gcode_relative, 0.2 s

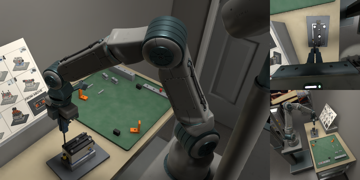R 451 204 191, 0 0 -100, -100 8 0, 4. Base. Camera -101 662 922, 41 -67 -62, -81 -58 8

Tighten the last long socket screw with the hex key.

G91 G1 X0.0 Y0.0 Z1.1 A0.0 B0.1 C1.1 S0.1
